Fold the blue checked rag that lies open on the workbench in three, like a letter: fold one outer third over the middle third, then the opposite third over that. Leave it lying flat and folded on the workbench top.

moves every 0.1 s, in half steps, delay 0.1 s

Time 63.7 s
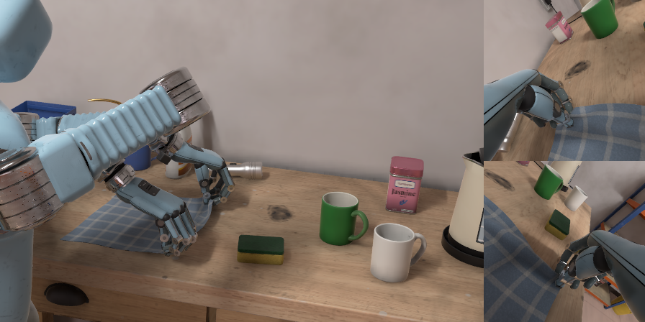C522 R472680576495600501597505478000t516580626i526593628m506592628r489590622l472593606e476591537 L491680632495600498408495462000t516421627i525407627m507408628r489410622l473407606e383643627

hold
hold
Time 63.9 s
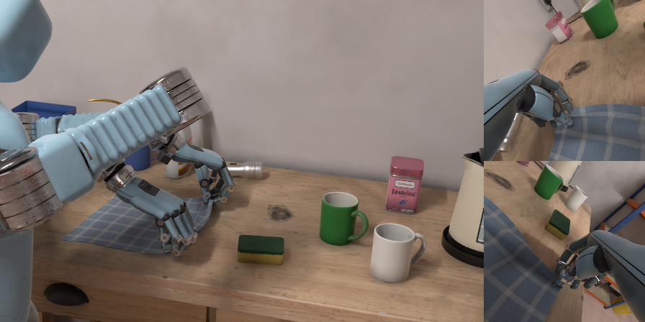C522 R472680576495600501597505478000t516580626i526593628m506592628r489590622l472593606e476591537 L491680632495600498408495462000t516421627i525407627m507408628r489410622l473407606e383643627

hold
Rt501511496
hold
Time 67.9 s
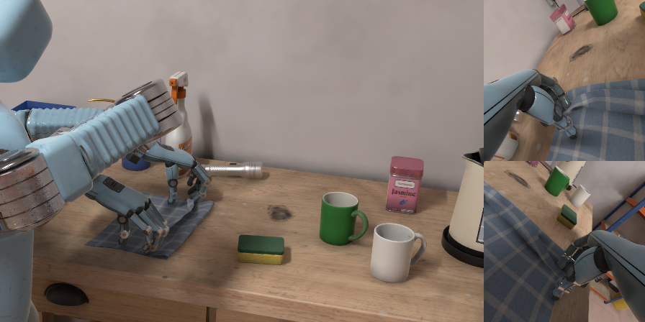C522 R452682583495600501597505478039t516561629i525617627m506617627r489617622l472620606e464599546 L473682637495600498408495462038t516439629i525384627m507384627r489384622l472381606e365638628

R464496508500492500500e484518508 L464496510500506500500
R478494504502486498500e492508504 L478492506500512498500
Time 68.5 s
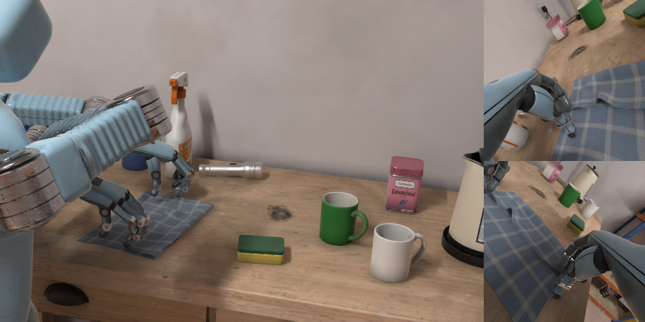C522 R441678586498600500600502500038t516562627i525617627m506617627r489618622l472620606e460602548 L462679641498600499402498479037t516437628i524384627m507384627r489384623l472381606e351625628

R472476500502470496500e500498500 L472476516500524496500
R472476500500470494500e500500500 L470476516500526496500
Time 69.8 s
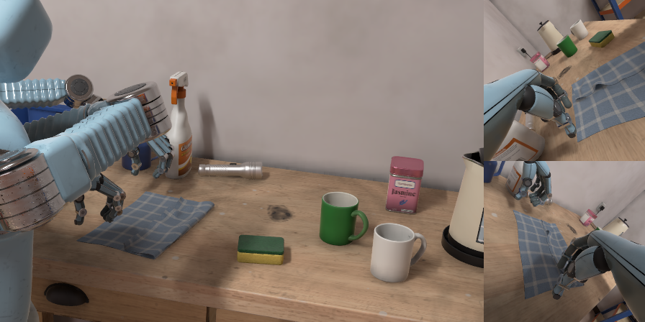C522 R430671587505600502589495546038t516562627i525617627m506617627r489618622l472620606e460600548 L451671648506600499402506518037t516437628i524384627m507384627r489384623l472381606e346624626

hold
L500498496
hold
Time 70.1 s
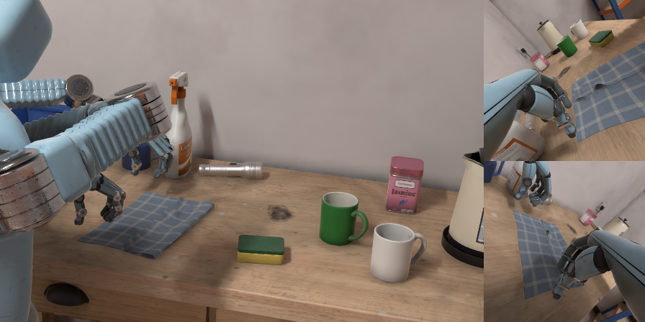C522 R430671587505600502589495545038t516562627i525617627m506617627r489618622l472620606e460600548 L451671648506600499402506518037t516437628i524384627m507384627r489384623l472381606e346624626

hold
hold
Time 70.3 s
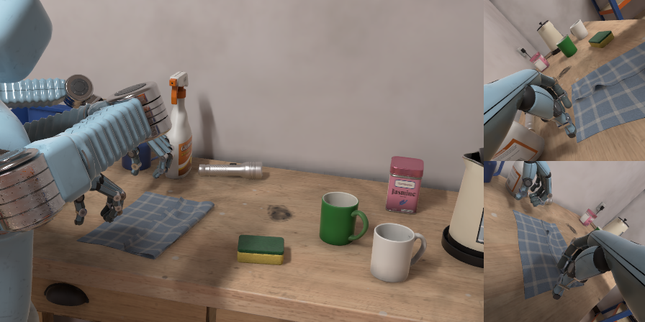C522 R430671587505600502589495545038t516562627i525617627m506617627r489618622l472620606e460600548 L451670648506600499402506518037t516437628i524384627m507384627r489384623l472381606e345624626

R494510506500498500500 L502510500500502500500
R486524514500496500500e488530506 L502524500500506500500
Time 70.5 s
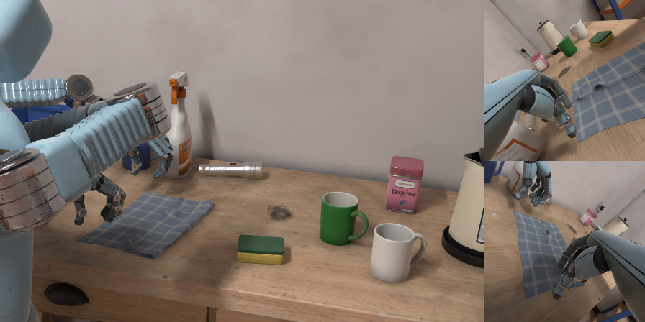C522 R429671587505600502589495546038t516562627i525617627m506617627r489618622l472620606e459601549 L451671648506600499402506519037t516437628i524384627m507384627r489384623l472381606e346624626

R484536520500494500500e496556502 L502538500500510500500
R484544520500492500500e496566500 L502544502500510500500
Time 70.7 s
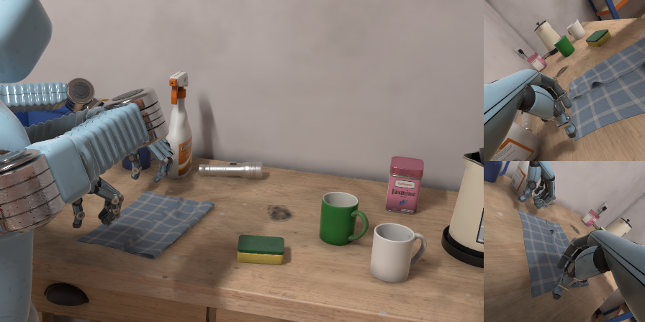C522 R428674589505600502588495547038t516562627i525617627m506617627r489618622l472620606e459603549 L451674648505600499402506521037t516437628i524384627m507384627r489384623l472381606e346626626

R488544514502494500500e494548500 L502542500500508500500
R494536506502494500500e494528500 L502536498500508500500
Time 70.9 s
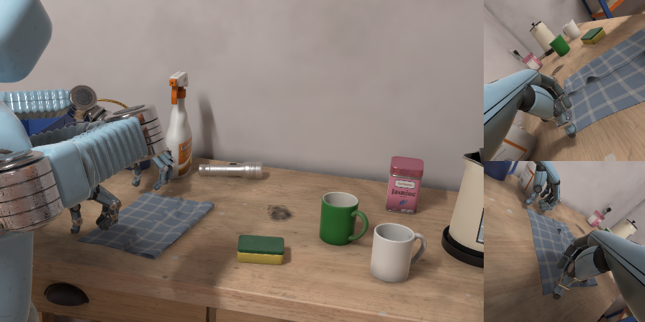C522 R426680591505600502587495550038t516562627i525617627m506617627r489618622l472620606e457613549 L451680648505600498404506526037t516437628i524384627m507384627r489384623l472381606e349632626

R498526502e498520498 L500524498
R500518500e502520496 L500516500502502500500
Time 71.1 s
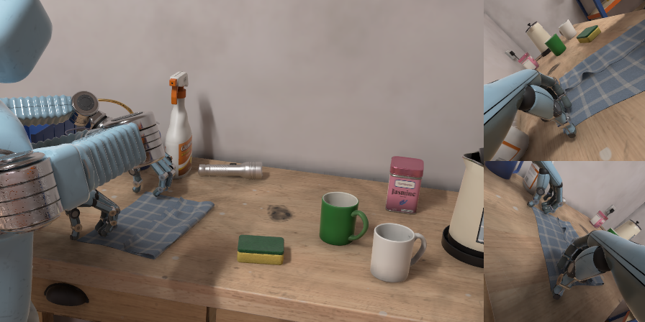C522 R426683592505600502586495551038t516562627i525617627m506617627r489618622l472620606e457614549 L451683648506600498404506528037t516437628i524384627m507384627r489384623l472381606e350633626

Re500514498 L500508500
R500504498 L500504500500502502500
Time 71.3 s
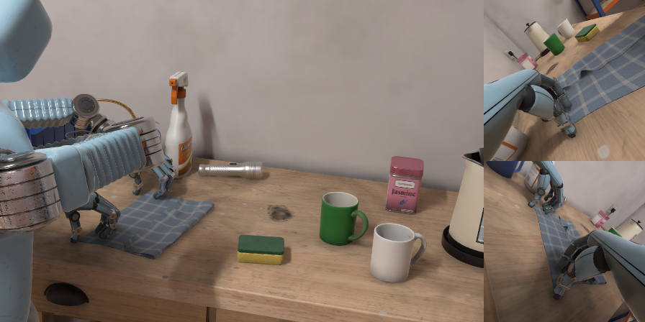C522 R426684592505600503586495551038t516562627i525617627m506617627r489618622l472620606e457616549 L451684648506600499404506528037t516437627i524384627m507384627r489384623l472381606e351634625

Rt500499500 Lt500501499
L500504500500500500500
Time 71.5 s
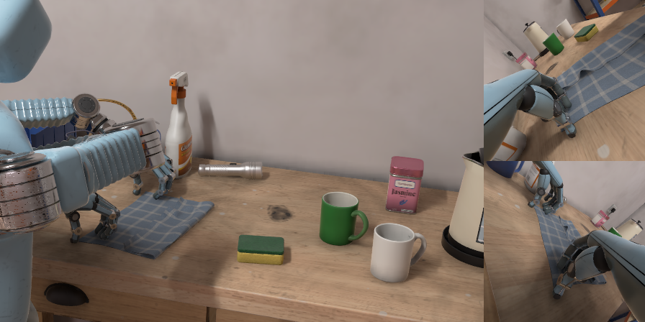C522 R426684592504600503586495551038t516562627i525617627m506617627r489618622l472620606e458616549 L451684648505600498404505529036t516437627i524384627m507384627r489384623l472381606e351634626

hold
hold
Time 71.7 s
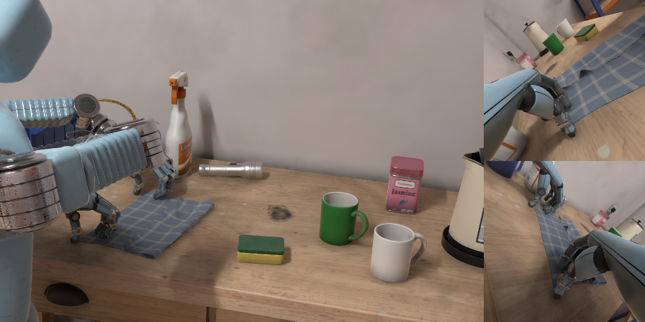C522 R426684592504600503586495551038t516562627i525617627m506617627r489618622l472620606e458616549 L451684648505600499404505529036t516437627i524384627m507384627r489384623l472381606e351634626

R504504502t500504499i500495500m500495500r500495500l500495500 L504502498t500495499i500505500m500505500r500505500l500505500
R506504502 L506504498
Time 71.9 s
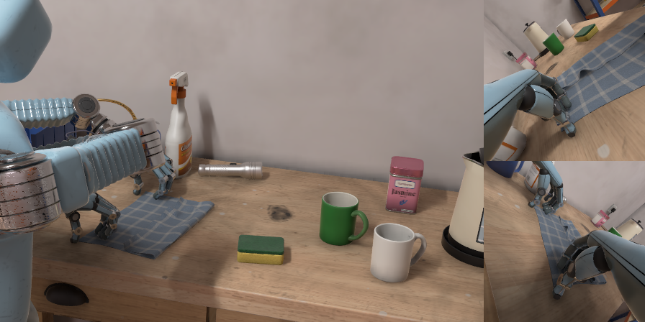C522 R426684592504600503586495551038t516562627i525617627m506617627r489617622l472620606e458616549 L451684648505600499404505529036t516436627i525384627m507384627r489384623l472381606e351634626

R508504504t500505499i500495500m500495500r500495500l500495500 L508504498t500495501i500505500m500505500r500505500l500505500
R508504504t500505502i500495500m500495500r500495500l500495500 L506504498t500496500i500505500m500505500r500505500l500505500
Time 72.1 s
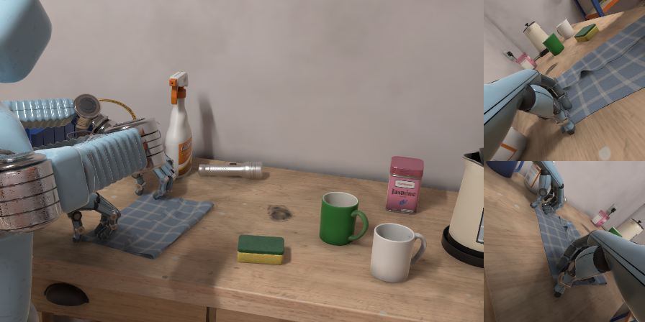C522 R427684592504600503586495551030t516566626i525613627m506613627r489613622l472616606e458616548 L452684648505600499404506529027t516432626i525388627m507389627r489388623l472385606e351635626

R506504502t500505500i500495500m500495500r500495500l500495500 L506504498t500496500i500505500m500505500r500505500l500505500
R506504502t500506499i500495500m500495500r500495500l500495500 L506504498t500495499i500505500m500505500r500505500l500505500
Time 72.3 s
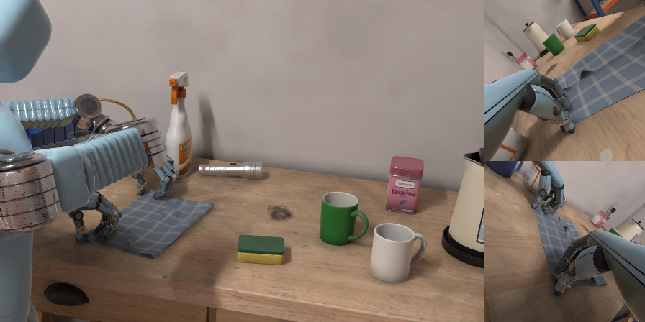C522 R427684593504600503586495551025t515568628i525609627m506609627r489609622l472612606e459616548 L453684647505600499404505529021t516430627i525392627m507392627r489392623l472389606e352635626

R510506504t501507498i500495500m500495500r500495500l500495500 L508504498i500504500m500505500r500505500l500505500
R510504504t501505499i500495500m500495500r500495500l500495500 L506502498i500504500m500505500r500505500l500505500
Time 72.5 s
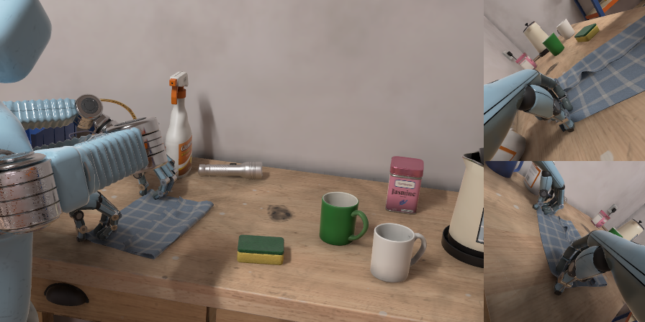C522 R428684593504600503586495551017t516572626i525605627m506605627r489607622l472609606e459616548 L454684647505600499404505529015t516427626i525395627m507396627r489395623l472392606e353635626

R508504504i500495501m500495500r500495500l500495500 L506502498i500504500m500505500r500505500l500505500
R506502502i500496501m500495500r500495500l500495500 L506504496i500504500m500505500r500505500l500505500
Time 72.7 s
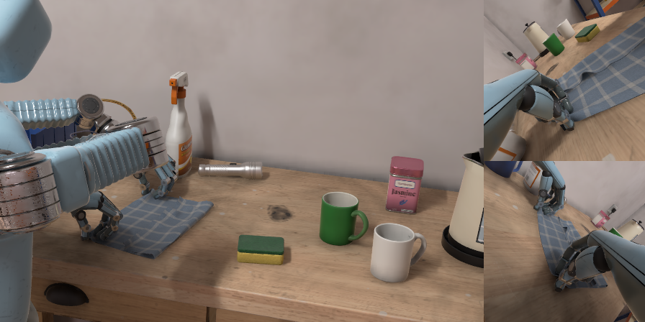C522 R428684594504600503586495551012t516574626i525603627m506603627r489604622l472606606e459615548 L454684647505600499404505529012t516425627i525396627m507398627r489397623l472395606e353635626

R508506502i500495500m500495500r500495500l500495500 L508508496t500497499i500504500m500505500r500505500l500505500
R510508504t500504499i500495500m500496500r500495500l500495500 L508506498t500495500i500504500m500505500r500505500l500505500
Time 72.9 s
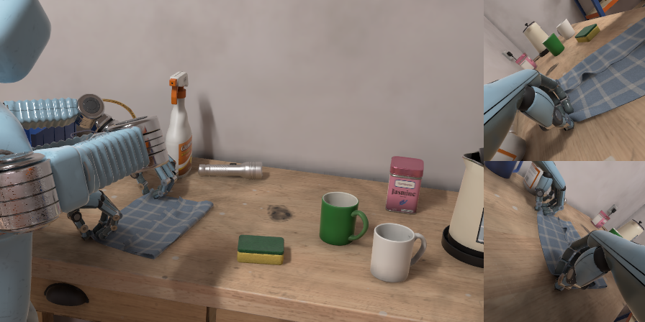C522 R429684594504600503586495552009t516574626i525599627m506599627r489600622l472602606e460615548 L455684647505600499404505529009t516426626i525400627m507402627r489401623l472399606e353635626

R510508504t500506500i500495500m500496500r500495500l500495500 Li500504501m500505500r500505500l500506500
Ri500495500m500496500r500495500l500494500 Lt500496499i500504500m500505500r500505500l500506500
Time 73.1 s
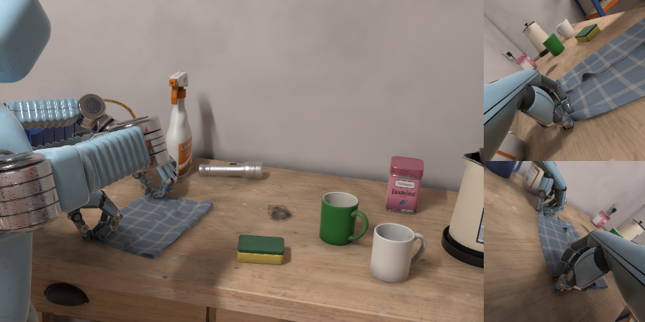C522 R429684594504600503586495551004t516576627i525596627m506597627r489597622l472599606e460615548 L455684647505600499404505529003t516423627i525402627m507405627r489404623l472402606e354635626

R506508502i500495500m500496500r500495500l501494500 Lt500502499i500504500m500505500r500505500l501505500
Ri500495500m500496500r500495500 L502506500t500495499i500505500m500504500
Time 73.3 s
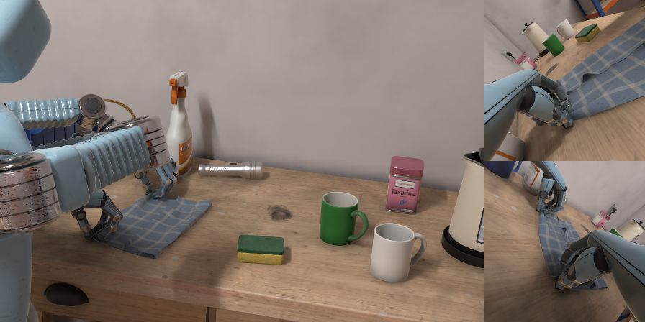C522 R429684594504600503586495551001t516577627i525593628m506594627r489594622l472595606e460615548 L455684647505600499404505529000t516422626i525405627m507407627r489408623l472406606e354635626

Rt501508498m500496501 Lt500497500i500504500
R506506500m500496500l500499500 L502504500i500504500r500501500
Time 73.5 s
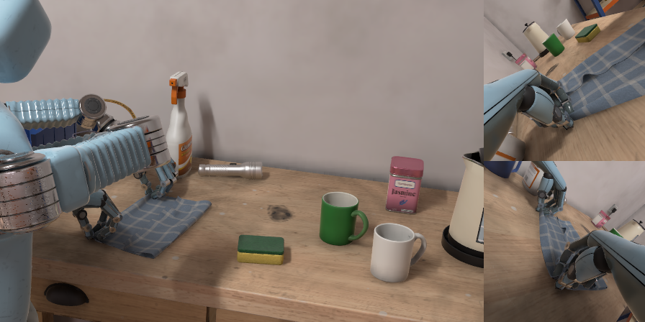C522 R429684594504600503586495551000t516577627i526592628m506592628r489591622l473593606e460615548 L455684647505600499404505529000t516423627i525407627m507408628r489409623l473407606e354635626

R508498498t501503499m500501500 L506498498t501501499i500504500m499503499
R512486496t501505498i499496499m500499499 L510486496t501498498i499505499
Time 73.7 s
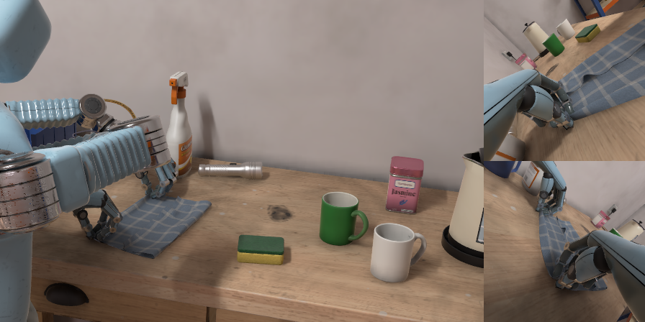C522 R430684594504600503586495551000t516578627i526592628m506592628r489590622l473593606e460615548 L456684647505600499404505529000t516423627i525408627m507408628r489410623l473407606e354635626

R518472492t501507498i498495499e514470496 L518472492t501495498i499505499m500504499
R522464490t501508497i498494498m500498499e520452494 L522464488m500503499
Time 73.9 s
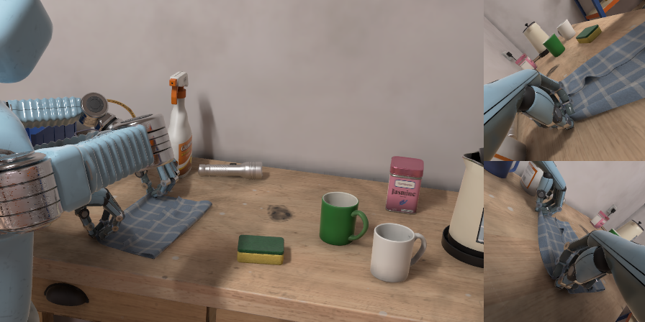C522 R432682594504600503586495551000t516579626i526591628m506593628r489590622l472593606e461614547 L457682646505600499404505529000t516424627i525410627m506410627r489410623l473407606e354635627

R524466488e520454492 L524466486i499504499
R524470488e522458490 L524470488
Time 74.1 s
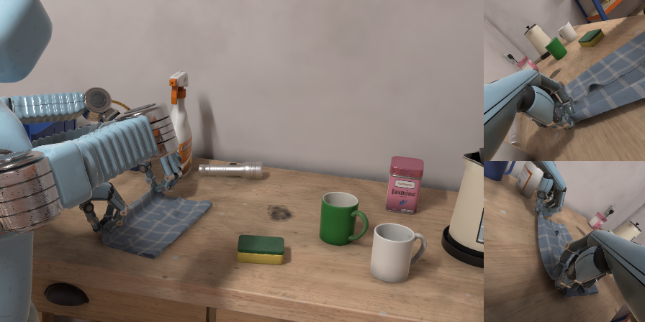C522 R434678593505600503586495551000t516579626i526591628m506593627r489590622l472593606e463609547 L460678645505600499404505529000t516424627i525410628m507410627r489410623l473407606e356633628

R516482494e512472494 L514482494
hold
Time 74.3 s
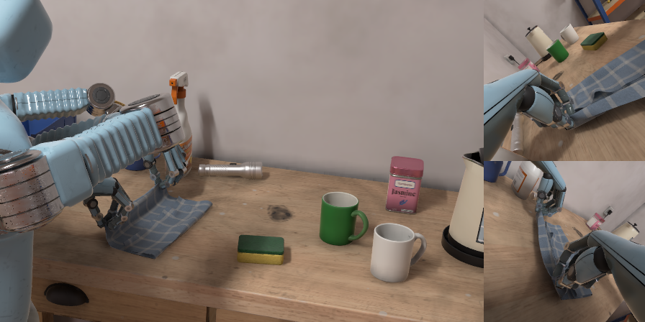C522 R437675592504600503586495551000t516579626i526591628m506593627r489590622l472593606e466603545 L462675643505600499404505529000t516424627i525410628m507410627r489410623l473407606e358631629

hold
R500500498 L500500498
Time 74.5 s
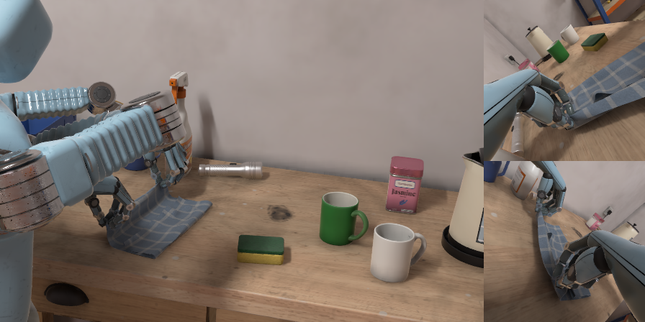C522 R437675592504600503586495551000t516579626i526591628m506593627r489590622l472593606e466603545 L462675644505600499404505529000t516424627i525410628m507410627r489410623l473407606e357631628

hold
R504498496 L504498496
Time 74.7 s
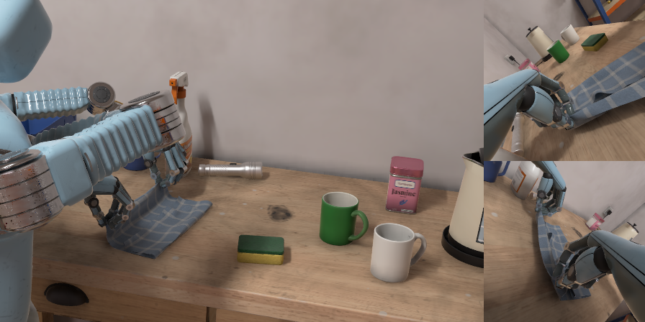C522 R437675592505600503586495551000t516579626i526591628m506593627r489590622l472593606e466603545 L462675644505600499404505529000t516424627i525410628m507410627r489410623l473407606e357631628

R520490492500504500500 L518490492
R536484486500508500500e518470488 L536484484
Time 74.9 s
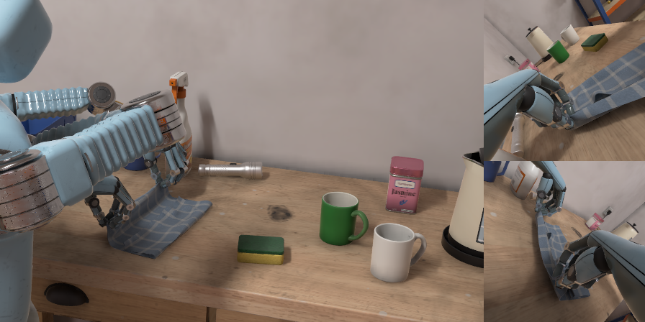C522 R438674591505600503586495551000t516579626i526591628m506593627r489590622l472593606e466603545 L463675643505600498404505529000t516424627i525410628m507410627r489410623l473407606e358631628

R550490478500512500500e516450486 L550490478
R554502476500514500500e514454486 L552502474
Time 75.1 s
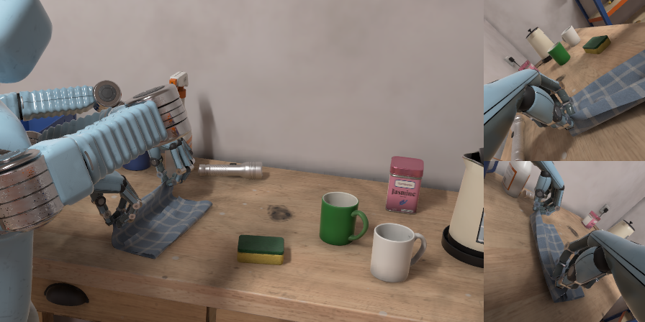C522 R444673589505600503588495547000t516579626i526591628m506593627r489590622l472593606e469597543 L469673641505600498404505529000t516424627i525410628m507410627r489410623l473407606e363632630

R554514478500512500500e520474484 L552512476
R552522480500510500500e524502484 L550522476
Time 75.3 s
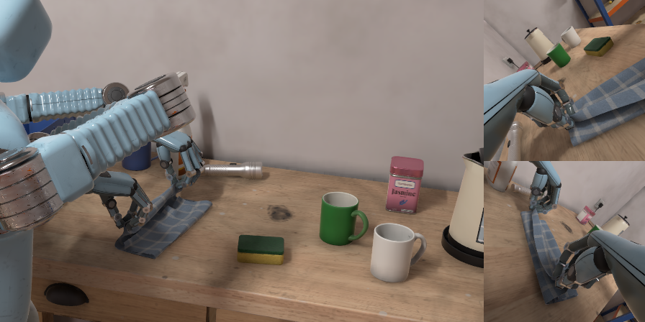C522 R448674587505600502590495543000t516579626i526591628m506593627r489590622l472593606e470595542 L473674638505600498404505529000t516424627i525410628m507410627r489410623l473407606e365632630

R546526480500510500500 L544526478
R538526482498508500500 L536528482
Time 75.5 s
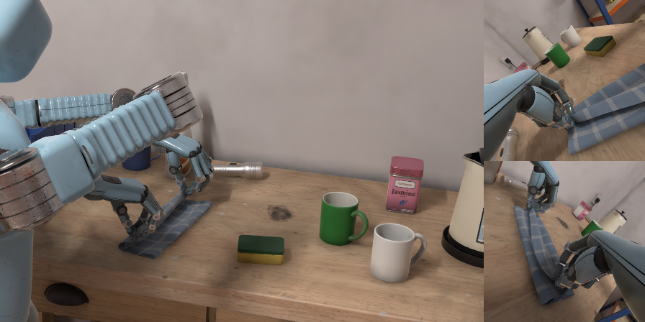C522 R455677584505600502592495539000t516579626i526591628m506593627r489590622l472593606e474595539 L480677635505600498404505529000t516424627i525410628m507410627r489410623l473407606e372636630

R528522488500506500500 L526522488
R520518492500504498500 L518516490
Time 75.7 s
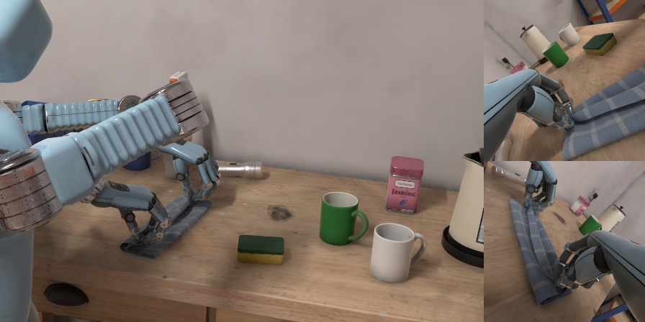C522 R458679583505600502593495537000t516579626i526591628m506593627r489590622l472593606e475596539 L482679634505600498404505529000t516424627i525410628m507410627r489410623l473407606e373637629

R510510494 L510506494
hold
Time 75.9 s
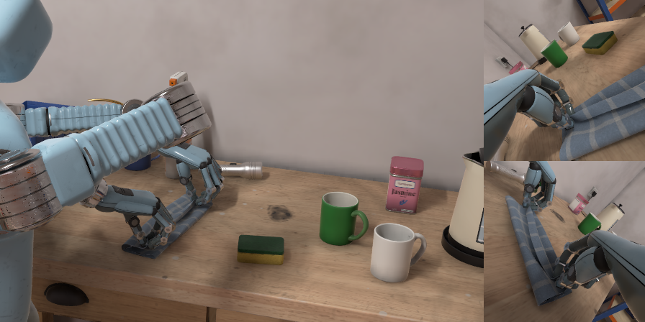C522 R460681582505600502593494536000t516579626i526591628m506593627r489590622l472593606e476597538 L484681633505600498404505529000t516424627i525410628m507410627r489410623l473407606e375638629

hold
hold
hold
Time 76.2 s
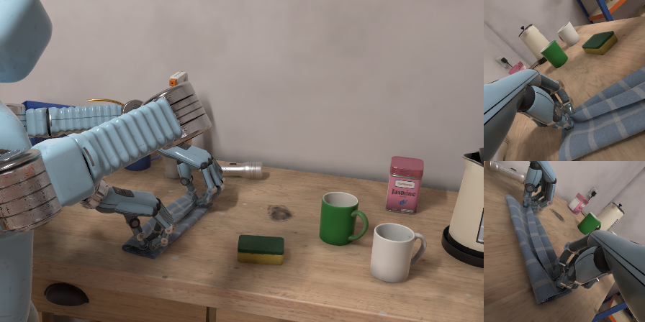C522 R460681582505600502593494536000t516579626i526591628m506593627r489590622l472593606e476597538 L484681633505600499404505529000t516424627i525410628m507410627r489410623l473407606e375638629

L500500500t501493497
R502500498t501503499i499499499m500502500r500504501l499504501 L502500500t501495498i500499499m500498500r499496501l499496501
R504500496t500490502i501515501m501515501r500513503l498518503 L506500500t500508502i502483502m501485502r499484502l499485502
R510500492t501479503i501529501m500527501r500528502l499529501 L512500498t500521502i501473502m500470501r500467500l499474503
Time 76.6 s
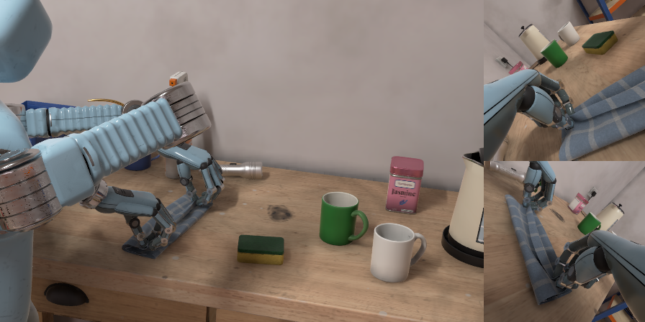C522 R460681582505600502593494536000t516579626i526592628m506595627r489593623l472596607e477597538 L485681633505600499404505529000t516423626i525409627m507408627r489407623l472404607e376639629

R514500488t500473502i501532500m500530500r500532499l500524500 L518502498t500524502i501470500m500467499r501473500l500475500
R518502484i499521499l500521497 L524502498i499479498m499478498l501484499
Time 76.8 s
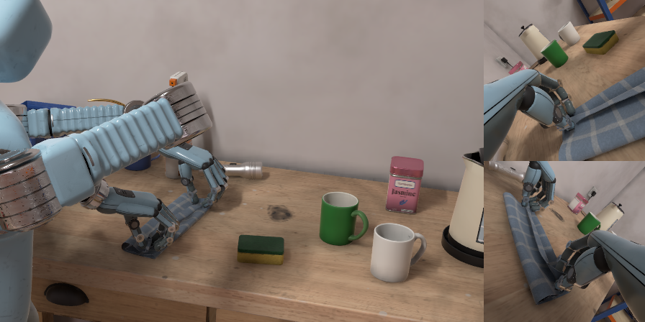C522 R461681581505600502593494536031t516566629i527612629m507614629r489611625l471616609e478597537 L486681633505600498404505529031t516436629i527389630m507388629r488386624l472386609e378639629

R522502480t500491500i498510499m500509499r500512498l502512498 L530500498t500511500i498488498r500490498l501487497
R528502476t500496500i498504499m500503499 L536500496t500505500m500497500l500491498
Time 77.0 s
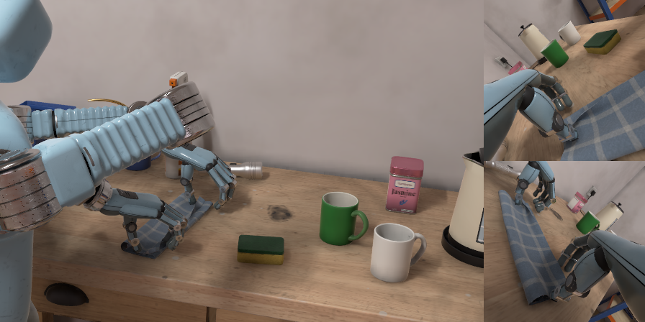C522 R463681579505600502593494536057t516553629i526626628m507627628r489626623l471628608e480596535 L489681633505600498404505529056t516447629i526376628m507374627r489377624l472376608e381639628

R530502472l501502499 L540502494
R536500476t500500498 L542500490t500498498i500499500
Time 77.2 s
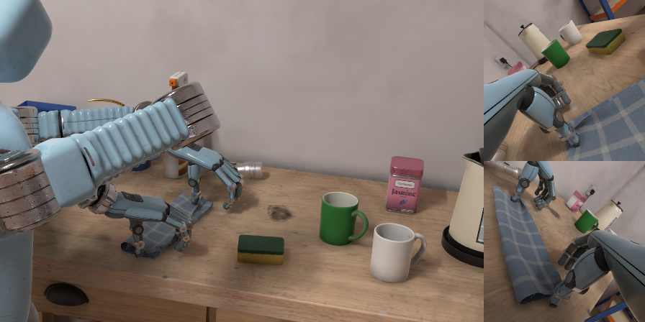C522 R465682577505600502593494536062t516550630i525628628m507628628r489628623l472631607e481596534 L492681633505600498404505529063t516452630i525373627m506372627r489372623l473370607e383640628

R540498480 L542496484l500499500
R532482484 L532482482
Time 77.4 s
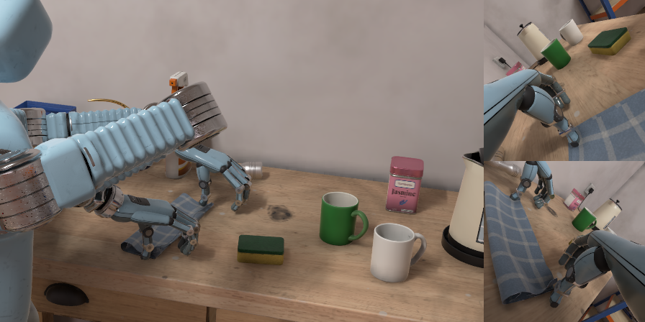C522 R469682574505600502593494536062t516550629i525628628m507628627r489629623l472632606e484595531 L497682632505600498404505529062t516451629i525372627m507372628r489371622l472369606e388640627

R524464488 L520464482e512478506
R516446490 L510444476
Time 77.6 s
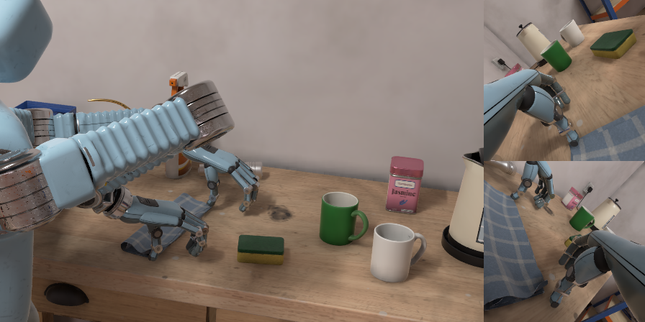C522 R474679572505600502593494536062t516550628i524628628m507628627r489629623l472632606e487590526 L501679629505600498404505529062t516450628i525372627m507372628r489371622l472368606e392638628

R514434492 L504432470
R510426494 L498426466
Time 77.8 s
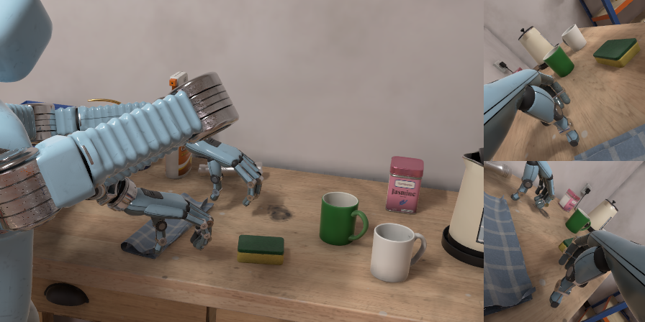C522 R475675571505600502593494536062t516550628i524628628m507628627r489629623l472632606e488588524 L502675627505600499404505529062t516450628i525372627m507372628r489371622l472368606e392636628

R506422496 L494424464
R504424496 L492424470
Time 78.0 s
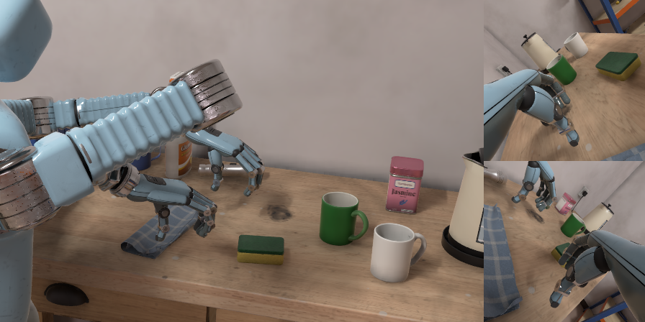C522 R476667571505600502593494536062t516550628i524628628m507628627r489629623l472632606e489581521 L502667624505600499404505529062t516450628i525372627m507372628r489371622l472368606e391633630

R502432496 L490430476
R500444498 L494442484
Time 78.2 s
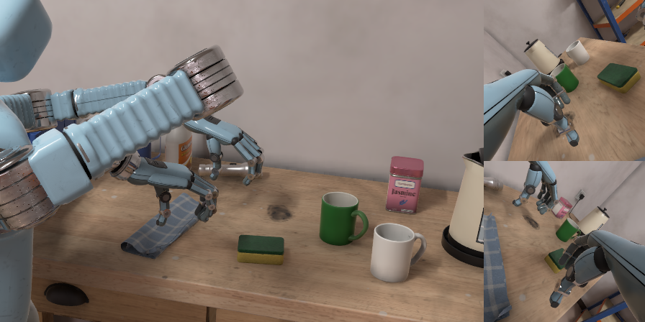C522 R477656570505600502593494536062t516550628i524628628m507628627r489629623l472632606e489573515 L501656620505600499404505529062t516450628i525372627m507372628r489371622l472368606e391628631

R500456500 L496456490
R500474500 L498474496
